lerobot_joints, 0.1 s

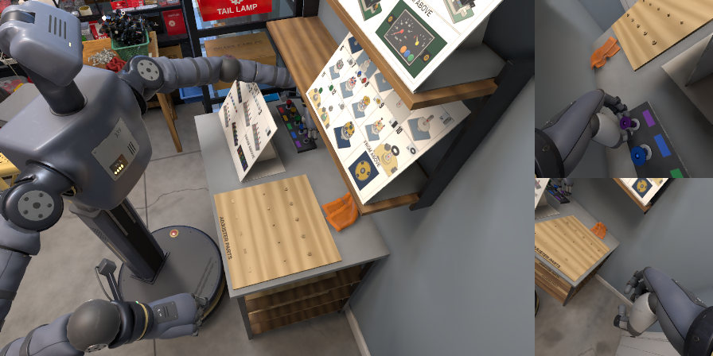R joints 36 77 -19 122 92 -74 -2, 441 -300 352, 0 0 -100, 76 65 0, 11, tips 17 28 107, 17 66 108, 6 43 74, -10 40 66, -21 39 60. L joints 45 58 -51 42 106 -67 -83, 516 559 66, -8 10 -99, -63 76 13, 20, tips 15 -30 124, 23 -64 125, 6 -65 125, -10 -41 57, -22 -41 52. Torso joints 790. Base. Camera 661 -401 1082, -19 55 -81, 95 31 -1
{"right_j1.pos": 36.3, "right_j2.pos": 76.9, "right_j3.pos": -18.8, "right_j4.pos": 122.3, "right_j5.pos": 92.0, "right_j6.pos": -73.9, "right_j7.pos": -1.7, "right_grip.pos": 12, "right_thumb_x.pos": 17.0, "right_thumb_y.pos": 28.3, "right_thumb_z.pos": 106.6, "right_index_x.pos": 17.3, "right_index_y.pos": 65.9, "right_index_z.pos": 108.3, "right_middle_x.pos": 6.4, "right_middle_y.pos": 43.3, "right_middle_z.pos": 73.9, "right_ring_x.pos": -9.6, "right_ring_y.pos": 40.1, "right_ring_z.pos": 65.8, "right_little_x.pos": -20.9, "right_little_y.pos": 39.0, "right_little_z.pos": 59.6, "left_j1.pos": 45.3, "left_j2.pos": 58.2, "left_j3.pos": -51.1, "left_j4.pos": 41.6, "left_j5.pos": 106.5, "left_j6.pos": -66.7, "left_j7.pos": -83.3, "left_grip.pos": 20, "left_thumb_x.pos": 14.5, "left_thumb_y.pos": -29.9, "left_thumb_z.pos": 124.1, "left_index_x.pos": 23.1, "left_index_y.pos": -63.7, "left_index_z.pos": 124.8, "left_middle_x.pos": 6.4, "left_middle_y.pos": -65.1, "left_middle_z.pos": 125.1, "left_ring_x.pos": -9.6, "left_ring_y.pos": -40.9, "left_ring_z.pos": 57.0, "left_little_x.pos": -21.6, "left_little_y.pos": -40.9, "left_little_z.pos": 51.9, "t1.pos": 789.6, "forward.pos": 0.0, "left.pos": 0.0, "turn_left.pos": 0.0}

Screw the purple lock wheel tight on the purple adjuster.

{"right_j1.pos": 36.2, "right_j2.pos": 77.1, "right_j3.pos": -18.7, "right_j4.pos": 122.4, "right_j5.pos": 92.1, "right_j6.pos": -73.8, "right_j7.pos": -1.7, "right_grip.pos": 12, "right_thumb_x.pos": 17.0, "right_thumb_y.pos": 28.4, "right_thumb_z.pos": 106.6, "right_index_x.pos": 17.1, "right_index_y.pos": 65.8, "right_index_z.pos": 108.2, "right_middle_x.pos": 6.4, "right_middle_y.pos": 43.4, "right_middle_z.pos": 73.1, "right_ring_x.pos": -9.6, "right_ring_y.pos": 40.0, "right_ring_z.pos": 65.7, "right_little_x.pos": -21.3, "right_little_y.pos": 39.1, "right_little_z.pos": 58.9, "left_j1.pos": 51.9, "left_j2.pos": 52.2, "left_j3.pos": -52.2, "left_j4.pos": 29.1, "left_j5.pos": 103.3, "left_j6.pos": -77.4, "left_j7.pos": -101.7, "left_grip.pos": 5, "left_thumb_x.pos": 14.5, "left_thumb_y.pos": -39.9, "left_thumb_z.pos": 121.1, "left_index_x.pos": 22.4, "left_index_y.pos": -58.9, "left_index_z.pos": 123.5, "left_middle_x.pos": 6.5, "left_middle_y.pos": -59.1, "left_middle_z.pos": 123.1, "left_ring_x.pos": -10.6, "left_ring_y.pos": -41.9, "left_ring_z.pos": 56.0, "left_little_x.pos": -21.6, "left_little_y.pos": -41.9, "left_little_z.pos": 50.9, "t1.pos": 789.6, "forward.pos": 0.0, "left.pos": 0.0, "turn_left.pos": 0.0}
